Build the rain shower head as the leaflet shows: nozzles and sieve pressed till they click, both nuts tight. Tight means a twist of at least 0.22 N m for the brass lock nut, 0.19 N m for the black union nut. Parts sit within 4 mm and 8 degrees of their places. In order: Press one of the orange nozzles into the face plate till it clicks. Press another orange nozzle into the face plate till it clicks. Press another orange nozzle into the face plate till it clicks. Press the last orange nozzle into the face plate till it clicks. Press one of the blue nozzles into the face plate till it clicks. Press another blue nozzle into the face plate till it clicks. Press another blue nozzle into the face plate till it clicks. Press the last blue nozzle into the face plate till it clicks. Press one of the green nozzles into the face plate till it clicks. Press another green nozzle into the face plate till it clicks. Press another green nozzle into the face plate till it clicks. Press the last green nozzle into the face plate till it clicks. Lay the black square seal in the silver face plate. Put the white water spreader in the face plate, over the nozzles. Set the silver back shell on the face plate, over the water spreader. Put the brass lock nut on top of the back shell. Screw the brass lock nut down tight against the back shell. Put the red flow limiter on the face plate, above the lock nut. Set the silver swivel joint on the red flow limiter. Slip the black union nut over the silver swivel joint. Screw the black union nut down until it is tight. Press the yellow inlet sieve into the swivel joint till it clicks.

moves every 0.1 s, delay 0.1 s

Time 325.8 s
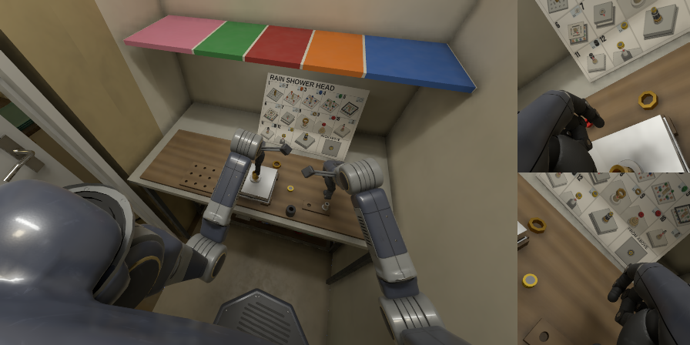C553 R551641344501600500514500599032t516514608i516579609m506544574r490540566l479539560e573628255 L498644371502600500486500401039t515490624i515414625m506456574r490460566l479461559e464634286

L508499509500517500500t500497500i500505500
L509499509500517500500t500495500i500504500m500500499
L509499510501516500500t500499500i500502500m500501500
L508499510501516500500t500496500i500506500m500500499
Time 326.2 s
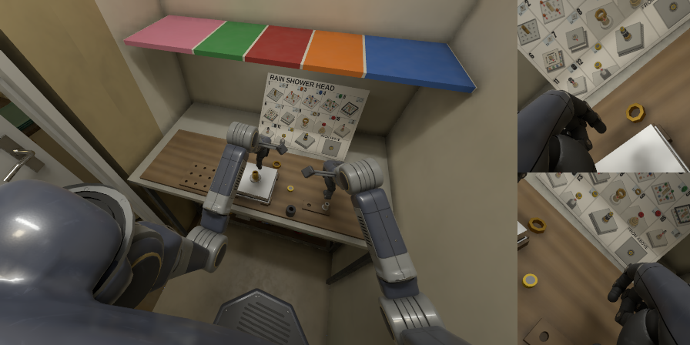C553 R551641344501600500514500599032t516514608i516579609m506544574r490540566l479539560e573628255 L501645375502600499464500407032t515486624i515420625m506456574r490460566l479461559e464633291

L507499509500517500500t500501500i500499500m500500501
L508499509500517500500
L509499509501517500500
L510499508501517500500
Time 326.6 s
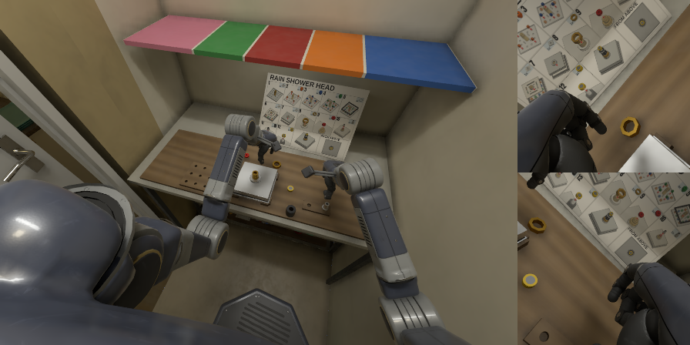C553 R551641344501600500514500599032t516514608i516579609m506544574r490540566l479539560e573628255 L506644381501600499439500421031t515485624i515421625m506457575r490460566l479461559e465630297

L509499508500517500500
L509499509500517500500
L509500509501517500500
L509500509501517500500
